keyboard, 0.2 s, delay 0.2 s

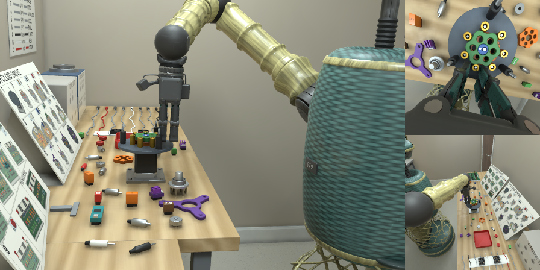R -77 252 1057, -1 100 0, -7 0 100, 21. Camera 375, 1 23 97, 100 -5 0

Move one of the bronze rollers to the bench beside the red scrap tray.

> x11
